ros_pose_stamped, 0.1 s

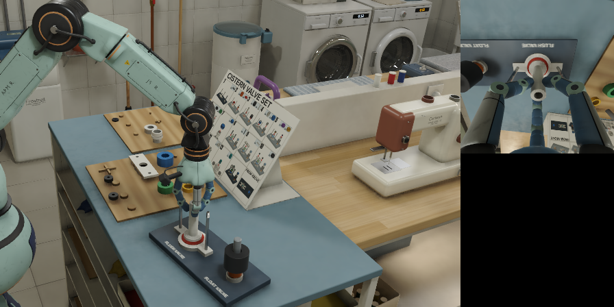R 449 -237 126, 0 0 -100, 27 96 0, 18, tips 0 -15 146, 15 9 146, -16 9 146. Base. Camera -4 -1266 902, 41 78 -48, 90 -43 6
pose: {position: {x: 0.4494, y: -0.2370, z: 0.1263}, orientation: {x: -0.138, y: -0.990, z: 0.000, w: 0.002}}
gripper: {position: 0.0177}
thumb: {thumb_x: 0.0000, thumb_y: -0.0150, thumb_z: 0.1459}
index: {index_x: 0.0150, index_y: 0.0094, index_z: 0.1461}
middle: {middle_x: -0.0155, middle_y: 0.0090, middle_z: 0.1464}
base: {forward: 0.0000, left: 0.0000, turn_left: 0.000}

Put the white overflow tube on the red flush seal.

pose: {position: {x: 0.4494, y: -0.2371, z: 0.1233}, orientation: {x: -0.138, y: -0.990, z: 0.000, w: 0.002}}
gripper: {position: 0.0027}
thumb: {thumb_x: 0.0000, thumb_y: -0.0070, thumb_z: 0.1420}
index: {index_x: 0.0013, index_y: 0.0038, index_z: 0.1391}
middle: {middle_x: -0.0005, middle_y: 0.0020, middle_z: 0.1384}
base: {forward: 0.0000, left: 0.0002, turn_left: 0.000}
